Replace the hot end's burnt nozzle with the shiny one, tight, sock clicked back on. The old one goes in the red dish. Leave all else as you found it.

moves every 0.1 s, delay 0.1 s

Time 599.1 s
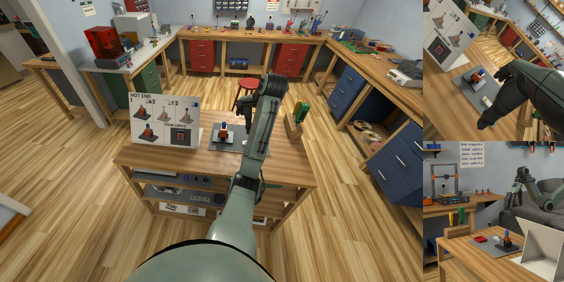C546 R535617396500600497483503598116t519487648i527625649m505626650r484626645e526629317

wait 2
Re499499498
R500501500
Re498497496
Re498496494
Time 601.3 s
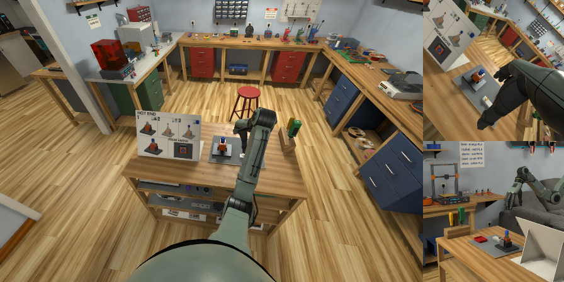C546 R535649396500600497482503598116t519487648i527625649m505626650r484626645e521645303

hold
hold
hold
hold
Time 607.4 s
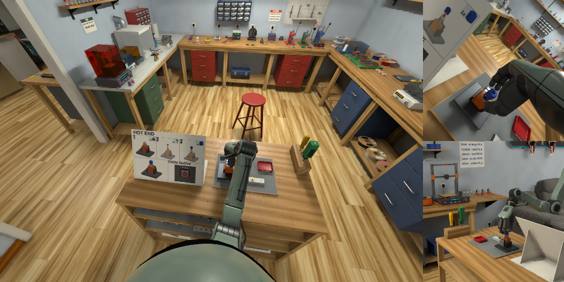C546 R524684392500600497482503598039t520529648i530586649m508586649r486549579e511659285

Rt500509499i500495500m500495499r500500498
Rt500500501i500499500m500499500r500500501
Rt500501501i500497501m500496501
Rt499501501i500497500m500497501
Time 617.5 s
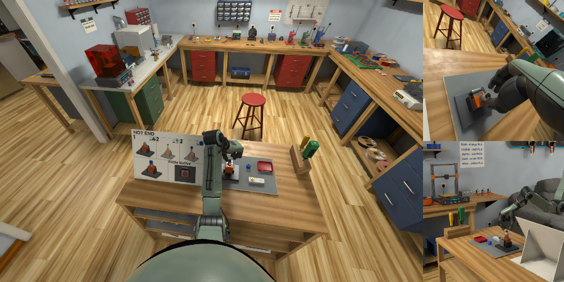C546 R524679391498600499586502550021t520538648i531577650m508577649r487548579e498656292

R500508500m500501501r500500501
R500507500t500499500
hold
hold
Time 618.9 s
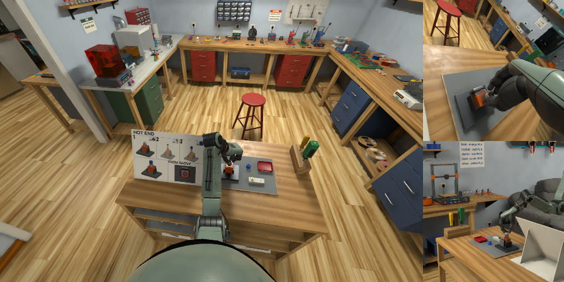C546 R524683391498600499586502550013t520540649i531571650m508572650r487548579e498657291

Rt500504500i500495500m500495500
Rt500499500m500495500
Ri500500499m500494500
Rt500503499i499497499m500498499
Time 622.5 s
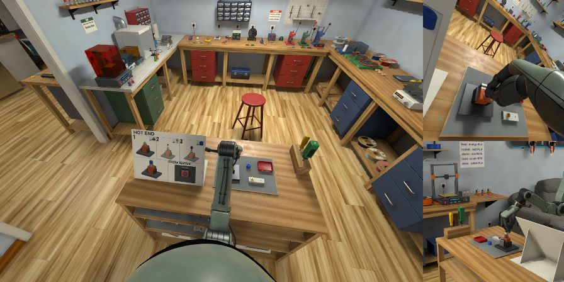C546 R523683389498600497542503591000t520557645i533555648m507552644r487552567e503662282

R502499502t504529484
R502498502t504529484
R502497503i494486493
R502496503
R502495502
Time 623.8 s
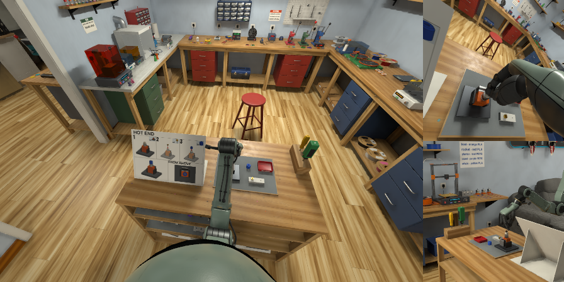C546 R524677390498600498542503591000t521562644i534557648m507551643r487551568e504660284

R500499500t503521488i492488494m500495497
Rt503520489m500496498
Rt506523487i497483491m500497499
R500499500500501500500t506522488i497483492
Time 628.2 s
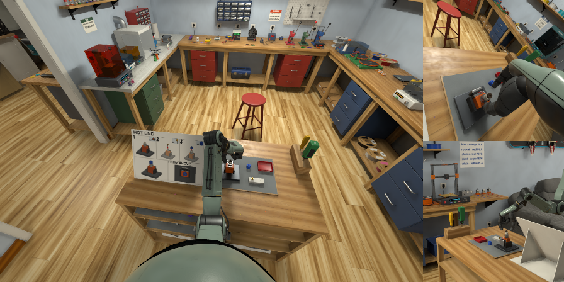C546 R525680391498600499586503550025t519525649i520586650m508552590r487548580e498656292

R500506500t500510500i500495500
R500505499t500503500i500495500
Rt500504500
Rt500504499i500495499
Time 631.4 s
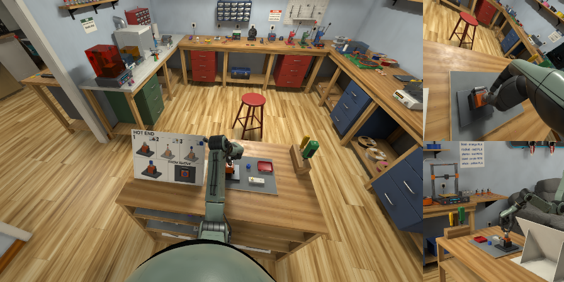C546 R525682391498600498574503567003t522541647i521573649m508554577r486551568e500659288

Ri500501500
Rt500499500
R500500500500505500500
R500500500500510500500
R500501500500511500500
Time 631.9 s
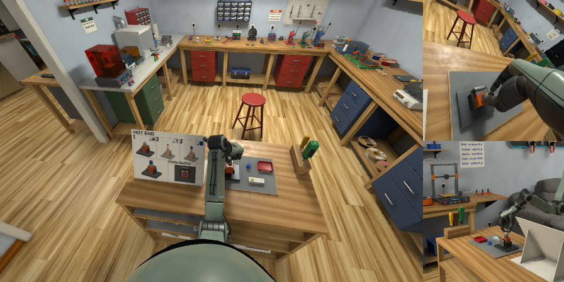C546 R525682391498600498579503561005t522540648i521574649m508554577r486551568e499658289

R499501500500510500500i500499500
R499500501500506500500
R500500500
hold
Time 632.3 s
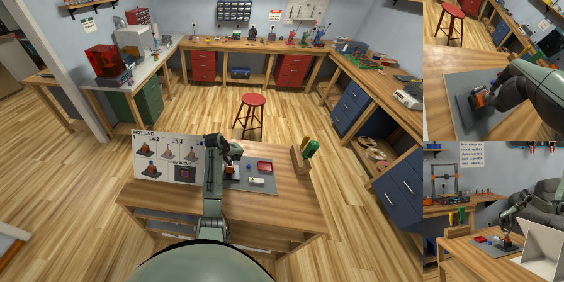C546 R525683391497600499585503553005t522540647i521573649m508554577r486551568e499657291

hold
Rt498498501i499503500m500499513r500497512
Rt498501501
Ri499502501
Rt499504501i499502501
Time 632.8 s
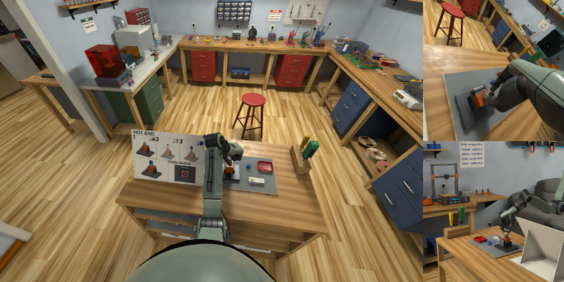C546 R525683391497600499585503553006t520540648i521576650m508552588r486548579e499657291

Rt500505499i501495499
Rt502521493i504479493m500500497r500501497
Rt504534485i506467486m500499496r500500496
Rt505537482i507466484
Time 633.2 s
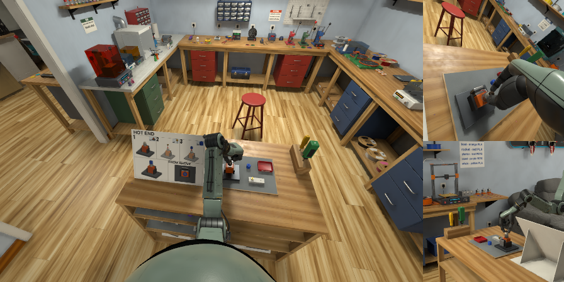C546 R525683391498600499585503553000t520544648i522572649m508553588r486549578e499657291

R500499501500495500500m500500496r500500497
R500499501500491500500i506467484m500500496r500500497
R500499500500489500500m500500496r500500497
R500499500500488500500m500500496r500501497
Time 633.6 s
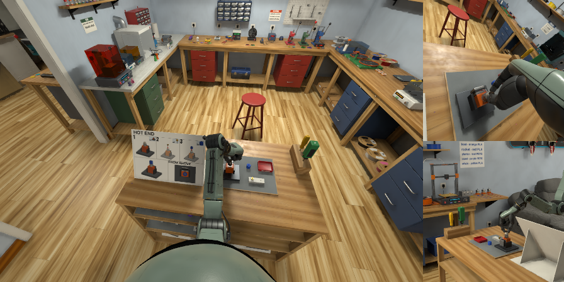C546 R525683391498600498579503561000t520545648i521571649m508552583r486548574e500658289

R500499501501489500500m500500496r500501497
R500499501501490500500t503535483i506467484m500500496r500501497
R500499501500493500500
Rt501534484i506468485m500501497r500501497
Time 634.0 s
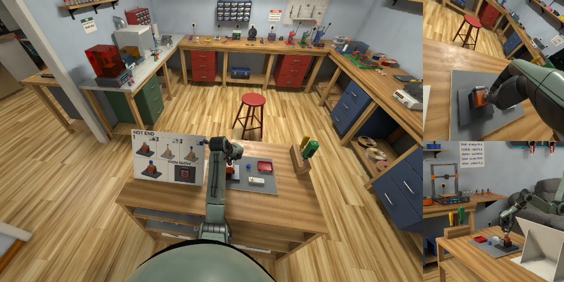C546 R525683391499600498569502572000t522545648i522571649m508552578r486549570e501659287

hold
hold
R500499501500497501500t501533484m500501499r500502499
R500499501500493501500
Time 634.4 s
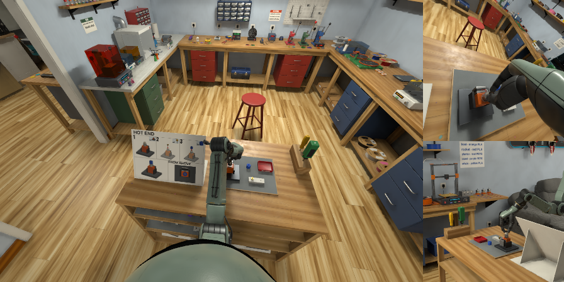C546 R525683391499600498568503574000t522545648i522571649m508553576r486550568e501659286

R500499501500491500500
R501499500500492500500t502533485i505470486
R501499500501492500500t502532485
R501499500501492500500
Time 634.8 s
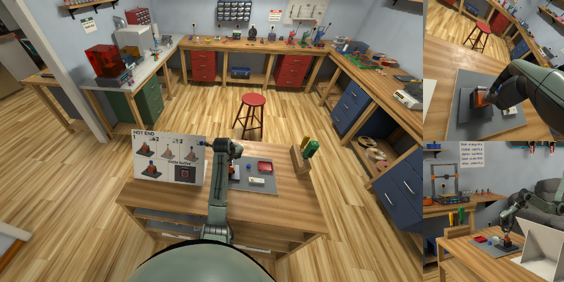C546 R525683392499600498558503582000t521545648i522571649m508554575r486552567e502660285

R501499500500495500500i504471486
Rt501531486
hold
hold
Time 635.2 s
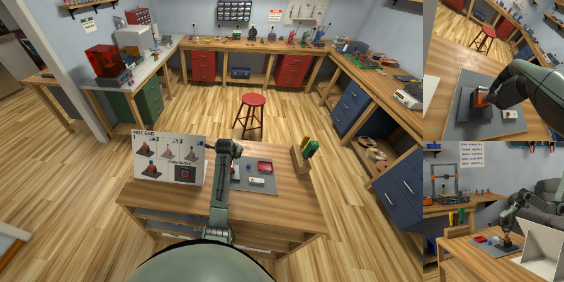C546 R524683392499600498553502585000t520545648i524568648m508554575r486552567e503660284

Rt504531486i503475488
hold
hold
hold
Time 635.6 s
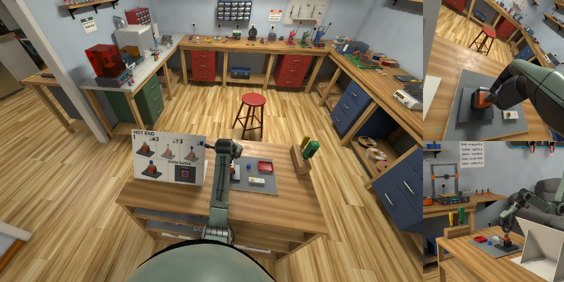C546 R524683392499600498552502585000t519545648i522568648m508554575r486552567e503660284

Ri505476489
hold
Rt504523490i504482492
Rt501508498i501494498
Rt500499500i500501500
hold
Ri499500500
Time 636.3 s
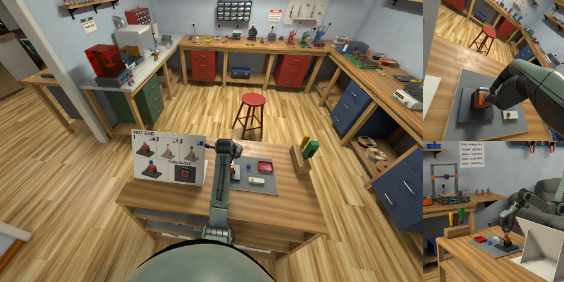C546 R525683392499600498552502585000t519543648i522570649m508554575r486552567e503660284

Rt499500500i499500500
Rt499498500i499502500
Rt499493499i499508500m500498503r500498503
Rt499490499i498511500m500499505r500497507
Rt500492500i499510501m500499510r500497508
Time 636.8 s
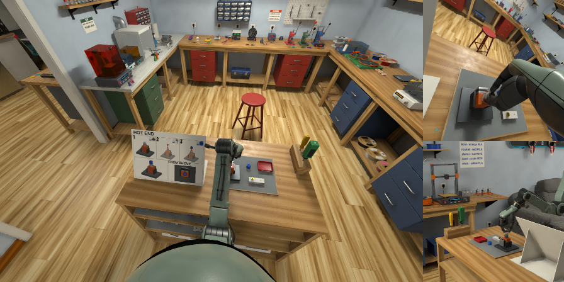C546 R525682392499600498553502585007t519538648i521575649m508553577r486551569e503660284

Rt500496501i499504501r500498508
Rt501500501i500499501m500500504r500499505
Ri500497500m499500503r500500504
Ri500497500m499500503
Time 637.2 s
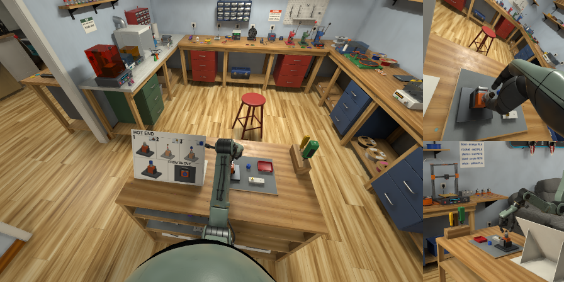C546 R525683392499600498553502585016t519533649i520581650m509552585r486548578e503660284

hold
Rm500500503
Ri500499500
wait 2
R501500499t500503500i500497500
Rt501505499i501496499
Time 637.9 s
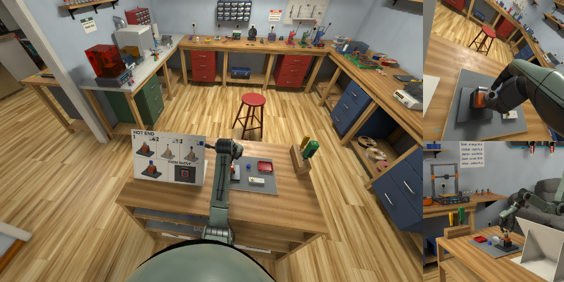C546 R525682392499600498553502585014t519533649i520579650m508552589r486549580e503660284

R501500499t501517496i502484496m500500497r500500497
Rt500501500i500499500m500501500r501500500
Rt500507498i501493498m500500499r500500499
Rt501511496i502487496m500500496r500500497
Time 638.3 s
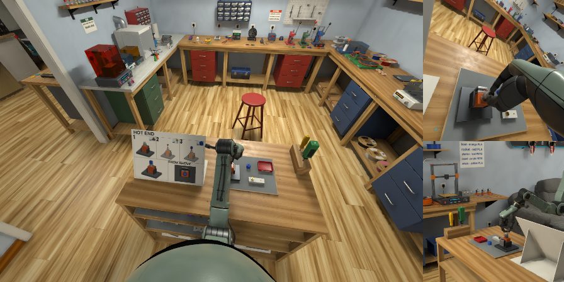C546 R525683391499600498553502585003t520541647i521573649m508552588r487549578e503660284

Rt501514495i502485495m500500496
Rt502520492i504479491m500500496r500500496
Rt502521492i504478491m500500496r500500497
Rt502523491i504476490r500500497
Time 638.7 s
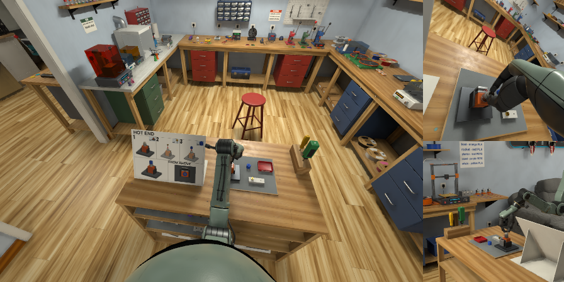C546 R525683391499600498553502585000t520543647i522571648m508552584r487549574e503660284

Rm500500496r500501497
Rt503523491m500500496r500501497
Rr500501497
Rm500501497r500501497
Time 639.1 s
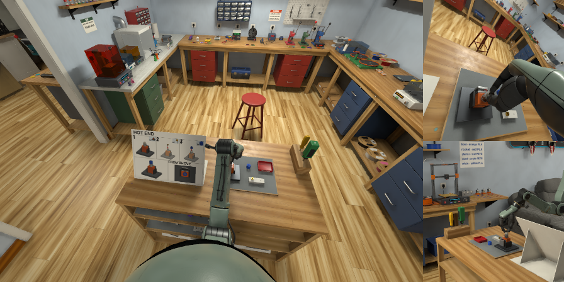C546 R525683391499600498553502585000t520543647i521570648m508553579r487550571e503660284

hold
R500499499500498500500
R500499500500485500500m500501499r500501499
R500499500500471500500
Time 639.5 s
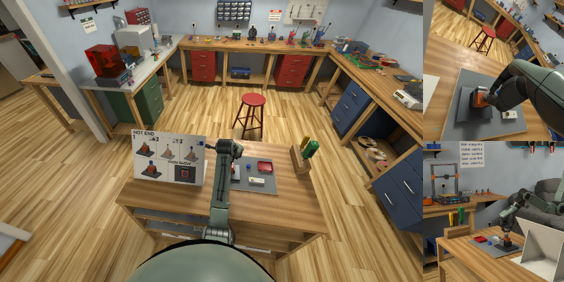C546 R525683391499600498549502587000t520543647i521571648m508554577r487550568e504661283

R500499500500465501500
R500500500500465501500t500520493i504479492
R499500500500465501500t498513496i503485495m500500499r500501499
R500499500500467500500t497514495
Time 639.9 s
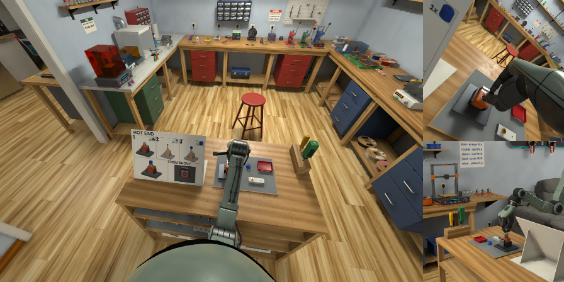C546 R525683392500600497499503600000t523544647i522570649m508554576r486551568e510659285

R501499500500480500500t498517494i503482493
R502500501500494501500t499520492i503481492
Rt498523491i503479491
hold
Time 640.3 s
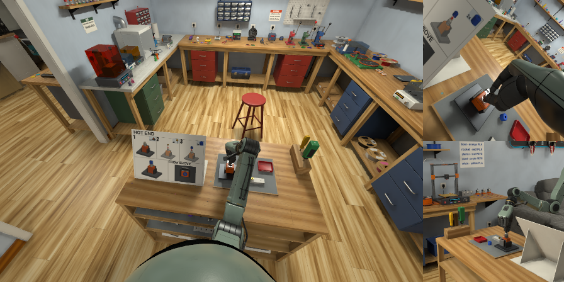C546 R525683392500600498474502596000t523544647i523568648m508554575r486552567e513658287

Rt498519493i502483493
Rt500506498i502494498
Rt500499500i501500500
Rt500499500i501501500
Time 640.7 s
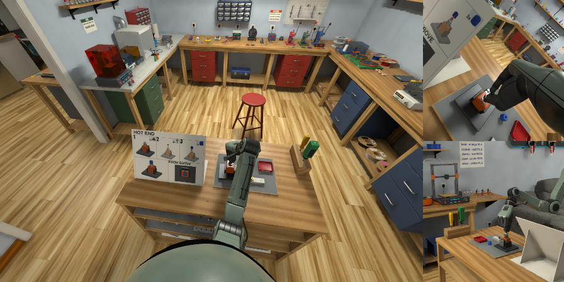C546 R525682392500600498474502596000t523543647i522569648m508554575r486552567e513658287

R502500500i500501500
Rt499500500i500501500
Rt499498500i500502500
Ri500502500
Rt499498499
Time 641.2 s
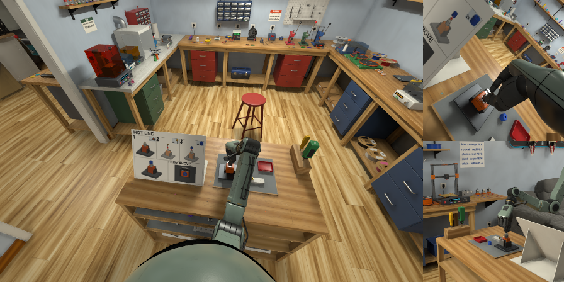C546 R525682392500600498474502596004t524541648i523572649m508554575r486552567e513658287

hold
hold
hold
hold
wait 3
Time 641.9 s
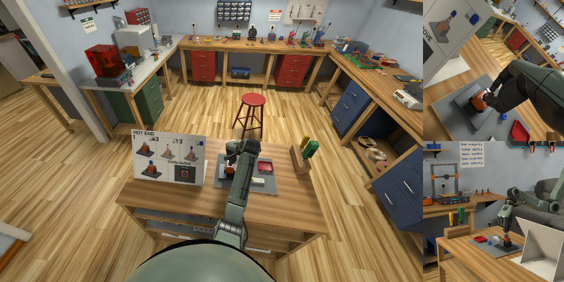C546 R525682392500600497474503597005t523539647i523573649m508554575r486552567e513658287

R501500500t499495501i499505500m500499504r500498504
Rt498494502i498506501m500498508r500498506
Rt497493502i498507501m500499510r500499506
Rt497499501i498503501m500500511r500498510
Ri499502500
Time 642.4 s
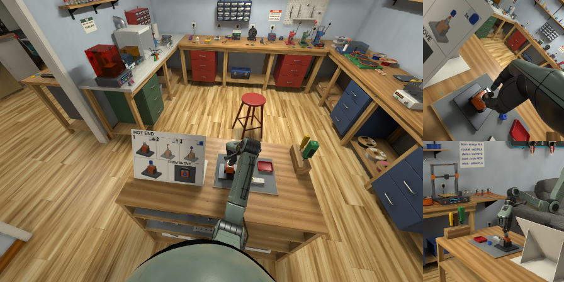C546 R525682392500600497474503597015t521533649i521580650m508552586r487550574e513658287

Rt500509498i501493498m500500503r500499504
Rt500502500i500499500m499500501r500500501
Rt500499500
Rt500508498i501494499m500500499r500500499
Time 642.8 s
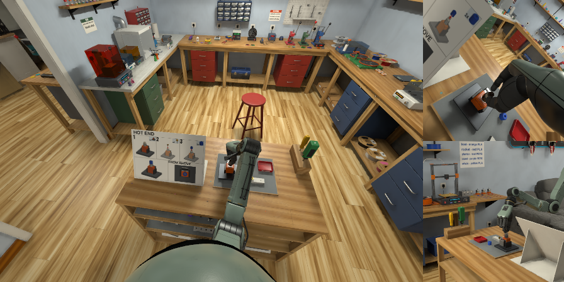C546 R525682392500600497474503597010t520537648i521578650m508553589r487549579e513658287

Rt502521494i503480494m500500496r500500496
Rt502528490i504474490
Rt499497501i499504501m500500502r500500502
Rt500502500i500499500m500500501r500500501
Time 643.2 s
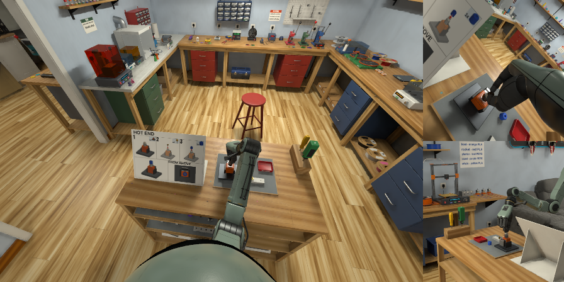C546 R525683392500600497474503597000t520543647i522571648m508553586r487549576e513658287

Rt501505498i501496499m500500496r500501497
Rt500504499i500497499m500500496r500500496
Ri500498500m500500496r500500497
Rt500501500i500500501m500500496r500501497
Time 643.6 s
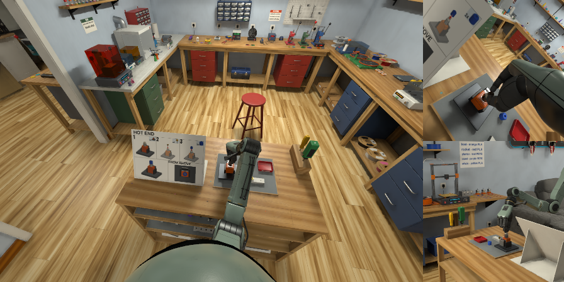C546 R525682392500600497474503597002t520542647i521572648m508553584r487549574e513658287

Rt500500501i500501501r500501497
Rt500503500i500499500m500500499r500501499
R501501500t501515495i502487495
Rt503528489i505474489m500501500
